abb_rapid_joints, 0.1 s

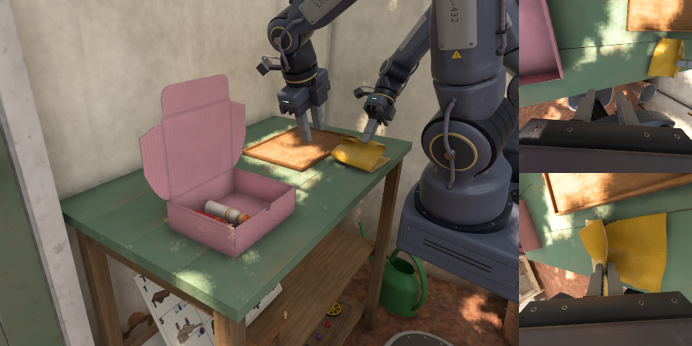R joints -11 37 -19 112 41 46 -43, 411 -98 64, -6 60 -80, 8 -79 -60, 6. L joints 3 6 -7 117 3 57 -8, 359 219 177, 2 -37 -93, 5 -93 37, 33. Torso joints 530. Base. Camera -128 836 427, 66 -63 -41, -69 -73 0
T_ROB_R: MoveAbsJ [-10.7,37.1,-19.3,112.0,41.0,45.7,-43.3], vmax, fine, tool0;
T_ROB_R: g_MoveTo 6.0;
T_ROB_L: MoveAbsJ [2.5,5.7,-6.7,116.7,3.1,56.8,-8.2], vmax, fine, tool0;
T_ROB_L: g_MoveTo 33.1;
Set_torso [530.3];
Set_base [0.0,0.0,0.0];

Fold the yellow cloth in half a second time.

T_ROB_R: MoveAbsJ [-6.4,39.0,-17.9,111.0,42.2,47.4,-47.7], vmax, fine, tool0;
T_ROB_R: g_MoveTo 7.4;
